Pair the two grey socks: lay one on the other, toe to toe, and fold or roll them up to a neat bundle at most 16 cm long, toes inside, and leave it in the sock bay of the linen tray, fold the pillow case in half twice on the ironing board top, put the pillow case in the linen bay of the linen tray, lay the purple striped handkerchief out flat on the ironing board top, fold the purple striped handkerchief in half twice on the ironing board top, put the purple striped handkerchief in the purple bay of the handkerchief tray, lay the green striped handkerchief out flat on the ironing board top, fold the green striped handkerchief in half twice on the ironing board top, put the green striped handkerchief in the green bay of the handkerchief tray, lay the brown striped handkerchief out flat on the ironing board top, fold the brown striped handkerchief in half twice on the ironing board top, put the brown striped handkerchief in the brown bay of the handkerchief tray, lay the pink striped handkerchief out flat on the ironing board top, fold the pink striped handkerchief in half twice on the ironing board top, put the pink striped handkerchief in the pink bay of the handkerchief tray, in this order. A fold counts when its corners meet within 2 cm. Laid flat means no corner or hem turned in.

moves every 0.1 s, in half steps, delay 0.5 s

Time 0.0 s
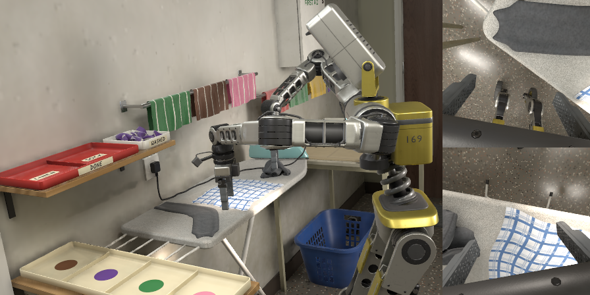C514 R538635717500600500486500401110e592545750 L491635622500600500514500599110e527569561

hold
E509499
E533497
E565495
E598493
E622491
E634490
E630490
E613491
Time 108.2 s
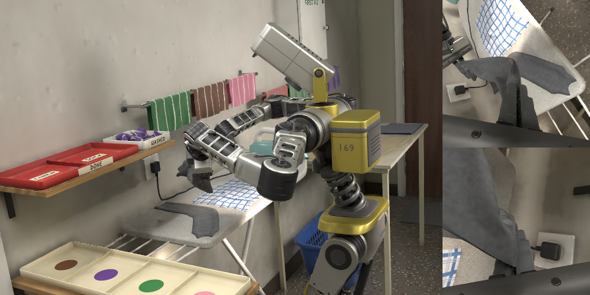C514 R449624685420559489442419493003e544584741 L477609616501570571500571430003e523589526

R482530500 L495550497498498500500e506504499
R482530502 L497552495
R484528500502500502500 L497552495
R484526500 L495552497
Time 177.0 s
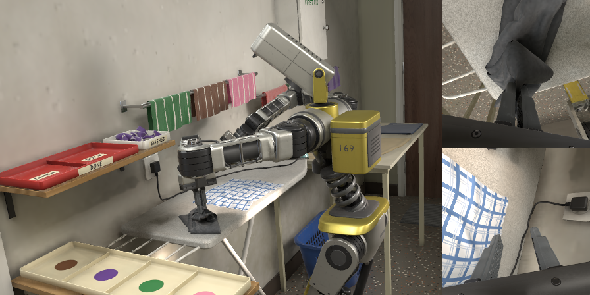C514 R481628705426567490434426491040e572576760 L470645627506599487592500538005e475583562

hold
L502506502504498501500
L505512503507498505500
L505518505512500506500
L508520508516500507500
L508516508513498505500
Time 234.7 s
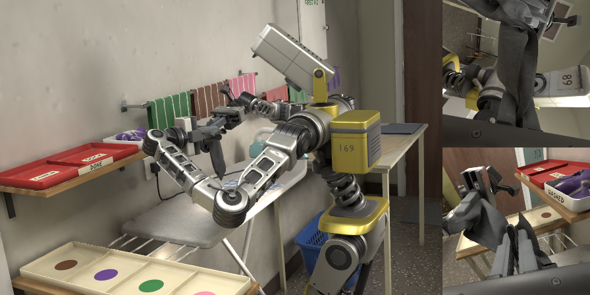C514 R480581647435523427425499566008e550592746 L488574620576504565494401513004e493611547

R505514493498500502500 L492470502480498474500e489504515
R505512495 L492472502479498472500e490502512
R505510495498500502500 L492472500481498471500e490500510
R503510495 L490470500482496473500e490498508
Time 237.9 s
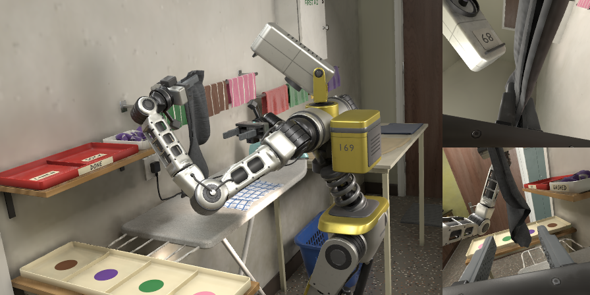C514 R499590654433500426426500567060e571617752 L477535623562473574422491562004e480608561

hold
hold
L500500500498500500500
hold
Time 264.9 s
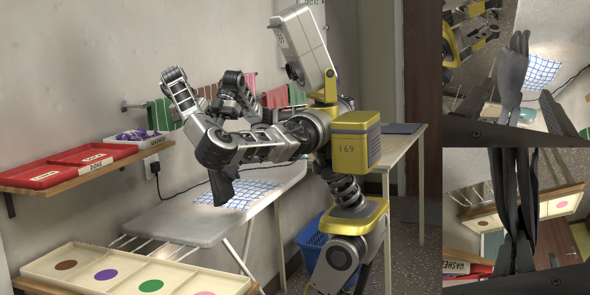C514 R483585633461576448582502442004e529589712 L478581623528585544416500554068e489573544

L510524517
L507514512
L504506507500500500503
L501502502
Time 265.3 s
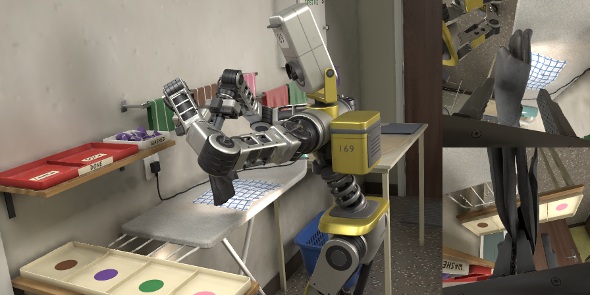C514 R483585633462577449582503443004e529589712 L481589628529584546416500554062e490576543

L500500500500500500495
hold
hold
hold
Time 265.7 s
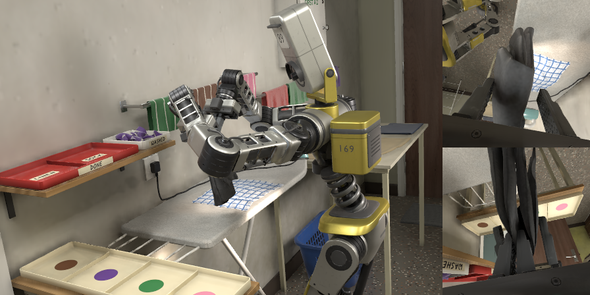C514 R483585633462577449582503443004e529589712 L483593630529584546416500554065e490576543

hold
hold
hold
hold
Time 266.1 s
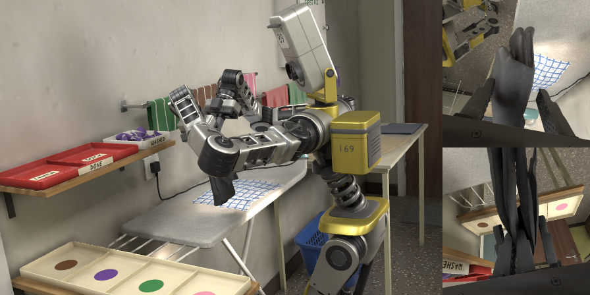C514 R483585633462577449582503443004e529589712 L483593630529584546416500554060e490576543

hold
L500500500500500500475
hold
hold
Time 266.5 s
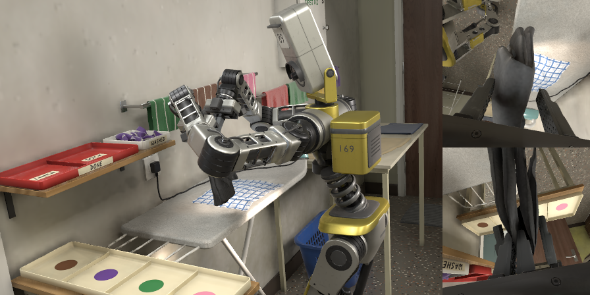C514 R483585633462577449582503443004e529589712 L483593630529584546416500554060e490576543

hold
L500500500500500500490
L500500500500500500490
L500500500500500500490
L500500500500500500490
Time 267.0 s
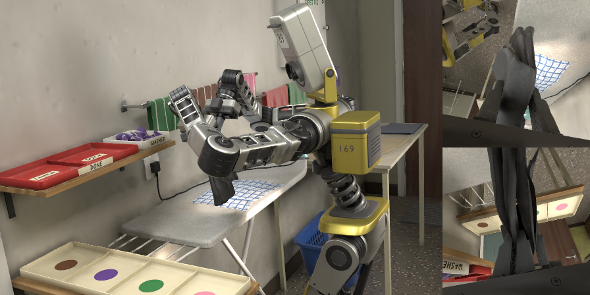C514 R483585633462577449582503443004e529589712 L483593630529584546416500554035e490576543

L500500500500500500492
L500500500500500500492
hold
hold
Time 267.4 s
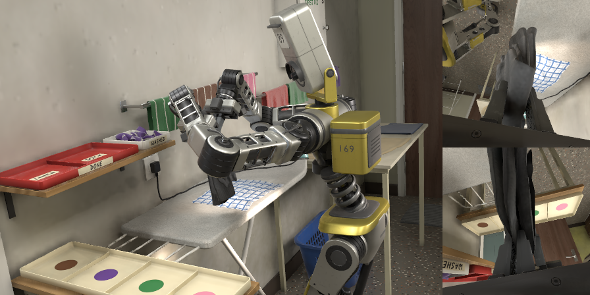C514 R483585633462577449582503443004e529589712 L483593630529584546416500554020e490576543

hold
hold
hold
hold
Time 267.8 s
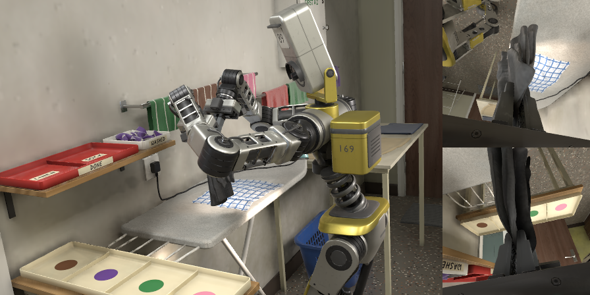C514 R483585633462577449582502443004e529589712 L482593630529584546416500554009e490576543

hold
hold
hold
hold
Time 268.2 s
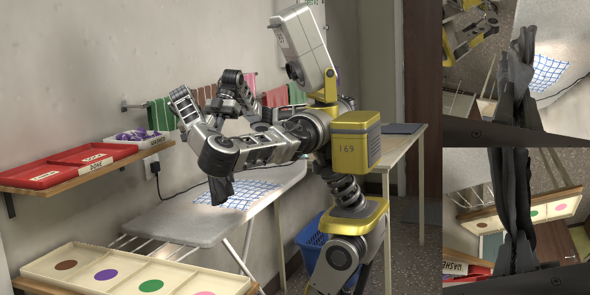C514 R483585633462577448582502443004e529589712 L482593630529584546416500554009e490576543

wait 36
R498500501500502500514
R498500501500502500512
hold
hold
hold
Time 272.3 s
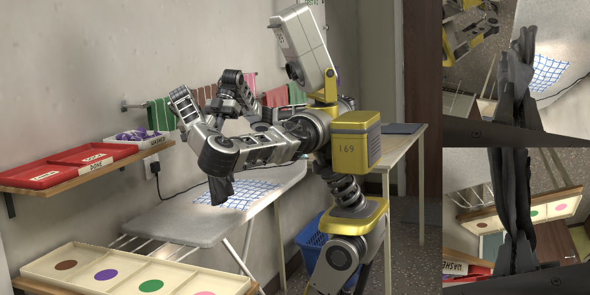C514 R483585633462577448582502443004e529589712 L482593630529584546416500554009e490576543

hold
R501498502
R504492507
R508486510
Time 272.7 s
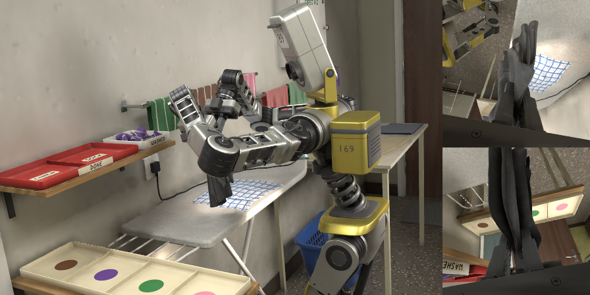C514 R483585633462577449582502442016e529589712 L483593630529584546416500554009e490576543

R509482512
R511478513
R511476515
R510474519e506476518
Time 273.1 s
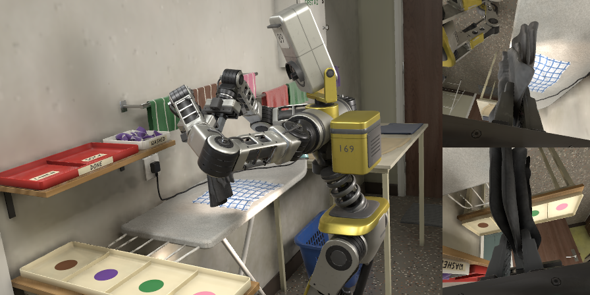C514 R483585634462577449582502442016e529588712 L483593630529584546416500554009e490576543

R510474521e510466529
R509482514 Le500504500
R504494507e506488512
hold
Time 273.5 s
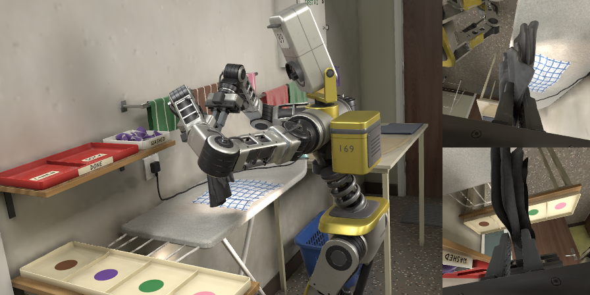C514 R486580637462577449582502442016e529586714 L483593630529584546416500554009e490576543

hold
hold
hold
hold
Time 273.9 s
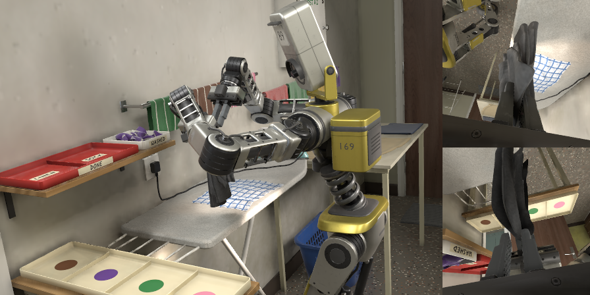C514 R487576640462577449582502442016e531581718 L483594630529584546416500554009e490576543

hold
hold
hold
hold
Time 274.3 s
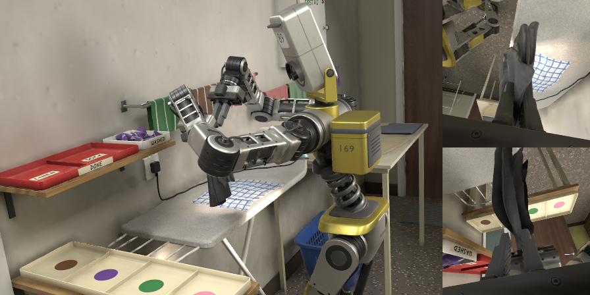C514 R487576640462577449582502442016e531580719 L483593630529584546416500554009e490576543

hold
hold
hold
R500498500
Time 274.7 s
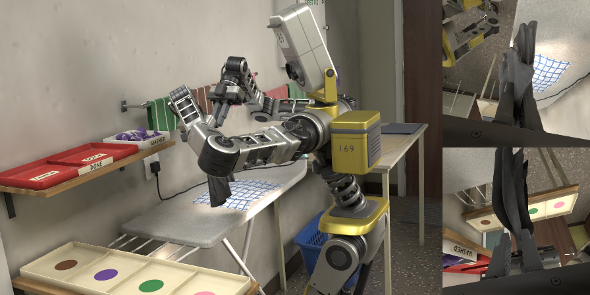C514 R487576640462577449582502442016e531580719 L483593630529584546416500554009e490576543

R500488500e500488500 L500488500e500486498
R500472500e500472500 L500472500e502468499
R500460498e500460500 L500460500e500460500
R500452500e500454498 L500452500e498458501
R500450500e500452498 L500452500e500452500
R500458500e500458500 L500458500e500456500
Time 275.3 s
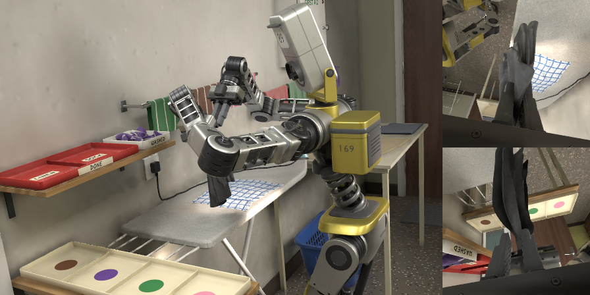C514 R487575640462577449582502442016e531579719 L483592630529584546416500554009e490575543

R500472500e500470502 L500470500e503466497
R500490500
hold
hold
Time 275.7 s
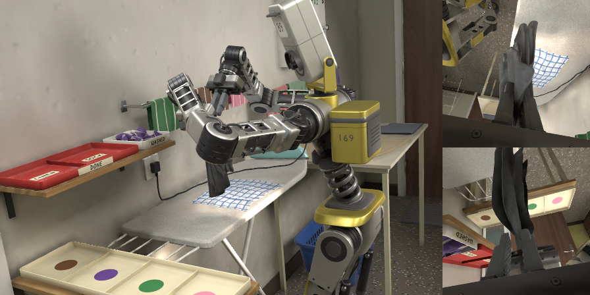C514 R487564640462577449582502442016e531569718 L483582630529584546416500554009e490565543

hold
hold
hold
hold
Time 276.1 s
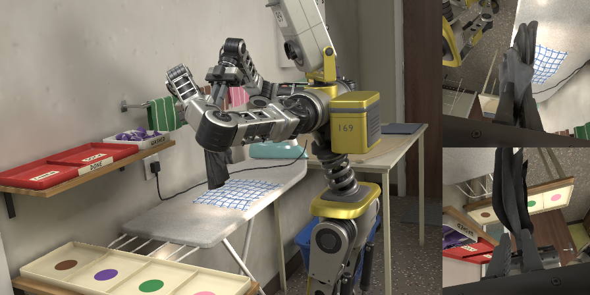C514 R487561640462577449582502442016e531566719 L483578630529584546416500554009e490561543

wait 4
R509504514503500497504 L493494496500500502500
R519508533505500495503 L484486490
R525512551510500494500 L473478483501500504500
R529514560512500493500 L466474480500500508500
R535514561514500491500e523494542 L466472478500500508500
R537516562514500493504e531484552 L470468479502500511500e500494500
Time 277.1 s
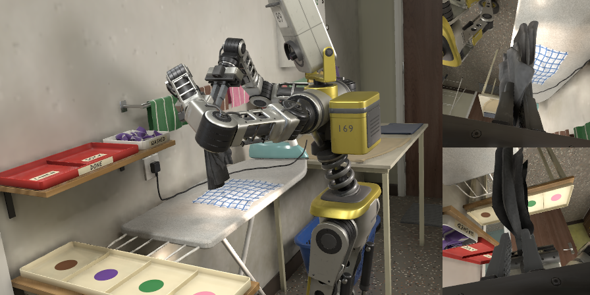C514 R488561640462577449582502442016e531566719 L482578630529584546416500554009e490561543

R535520563512498494500e536486558 L470460477503498513500
R533526563512498494505e544488559 L469454474506498518500
R531532561512498494500 L467454474506500518500
R529528560511498496500e539508544 L466448471506500518500
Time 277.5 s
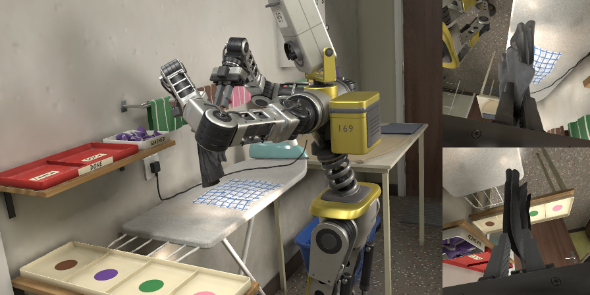C514 R494564652466583455582502442019e535566727 L476573626525585546416496554009e490561544

R527528560511498496500e546496550 L467442472508498518500e504482499
R527532562511500496505 L471442473508498518500
R527532562509500496500e546510541 L469444472506498518500
R524534563509498496500 L467446472506498518500
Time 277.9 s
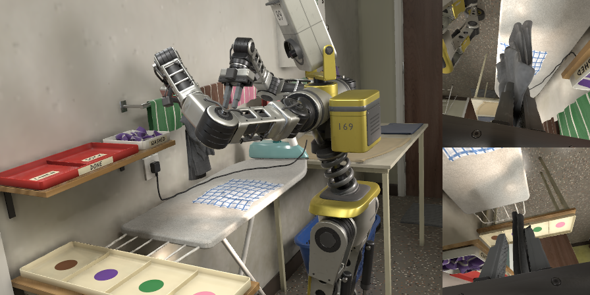C514 R501569666470588463582505443026e544565740 L469564621516586549416485553009e490559544

R526532564511498496500 L467446474506500518500
R529534562511498496505e552510533 L467450476506500518500
R527532562511500496500 L466456480506498518500e496490507
R527532562513500497500e553506527 L467464482508498518500
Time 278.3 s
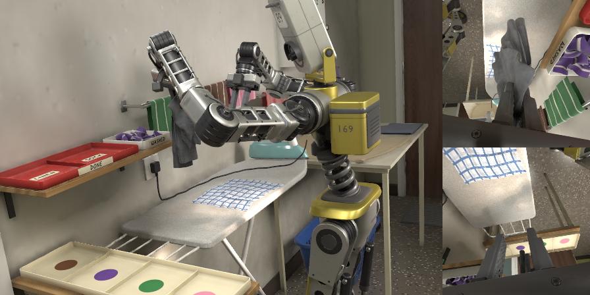C514 R508576679472591470583507445031e554566750 L462552614504584554419471551009e491556544

R527530562513500495500e559492528 L465470484507498516500e499494506
R526528564513502495503 L464470486507498516500
R528530566515502497500e555502519 L463472489507498516500
R526532564515502497500 L461470491507498516500
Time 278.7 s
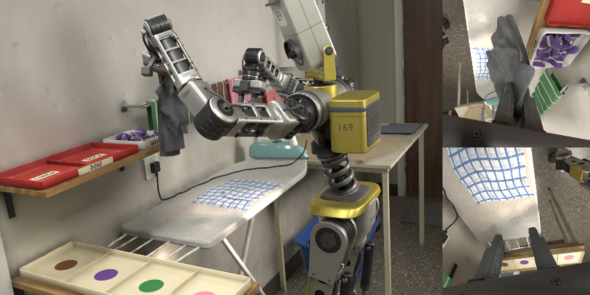C514 R513583693474594476584509446036e565569757 L455540609492581558423458549008e490552545

R527534562515502495500 L460474489507498516500
R525534561515502495504 L458474488507496516500
R525532561515504497500 L457478492507496516500
R528530564515504497500 L458482496507498516500
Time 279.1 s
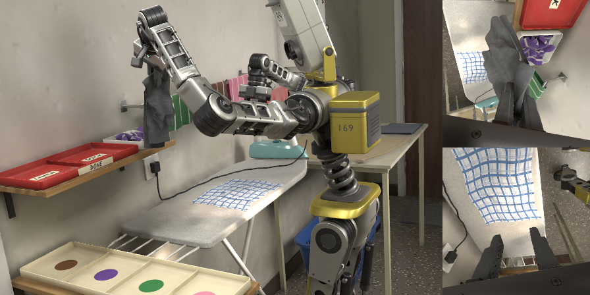C514 R519590707477596486584512447039e578569763 L447533605482576562429446545008e490550546

R527528562515502495500 L455484498507498516500
R524526557513502495500 L455486498507498514500
R518522545511502496500 L464492498506498512500
R513516532509502498505 L476496498504498509500
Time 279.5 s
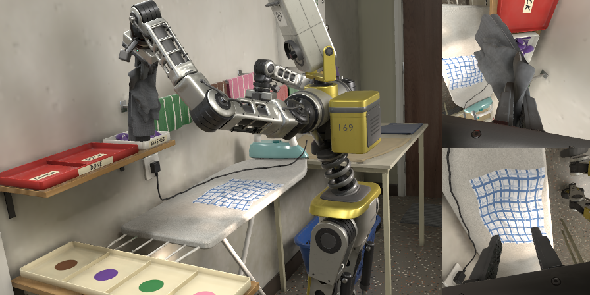C514 R525597721479598498583516447043e590571765 L438527603472570565435436541008e489548548

R507508516504500499500 L488498499
R501502504500500500497
R500500500500500500500
hold
